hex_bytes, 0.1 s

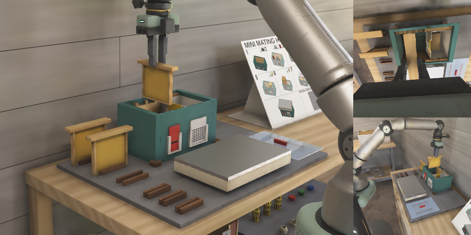R -43 289 1415, 0 100 -1, 70 1 72, 23. Base. Camera 554, 1 30 95, 100 -3 0

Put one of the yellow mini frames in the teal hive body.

8018048B8800800800DE4800800800
